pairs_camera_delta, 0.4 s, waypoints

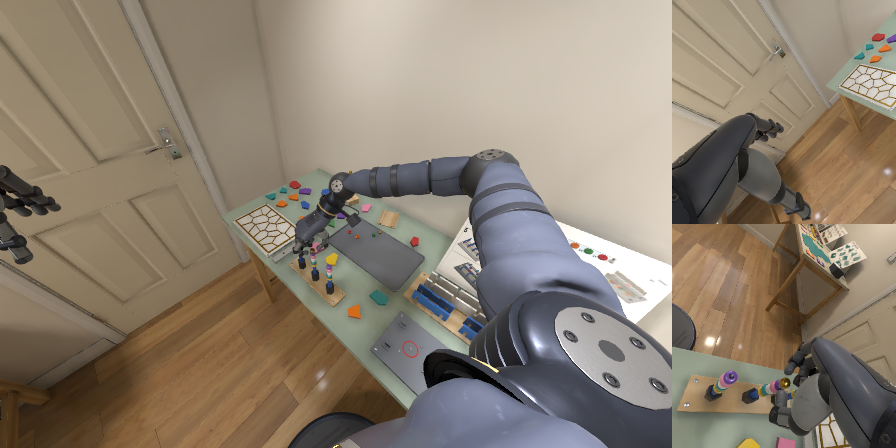R -70 85 670, 1 72 69, -91 29 -29, 12, tips 17 27 106, 17 66 108, 6 43 74, -10 40 66, -21 39 59. L -441 5 329, 0 73 69, 51 59 -62, 96, tips 15 12 123, 21 -106 124, 4 -106 125, -13 -107 122, -28 -104 102. Base. Head -31 44. Camera 669, 0 -73 -69

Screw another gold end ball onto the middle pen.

R: position x=-2 y=+2 z=-1 rotation rx=-0.2 ry=-34.2 rz=-32.6 grip=-1 thumb thumb_x=+0 thumb_y=+1 thumb_z=+0 index index_x=+0 index_y=+0 index_z=+0 middle middle_x=+0 middle_y=+0 middle_z=-1 ring ring_x=+0 ring_y=+0 ring_z=-1 little little_x=+0 little_y=+0 little_z=+0 | L: position x=+0 y=+0 z=+0 | base forward=+0 left=+0 turn_left=+0.0 | head pan=+0.1 tilt=+0.1
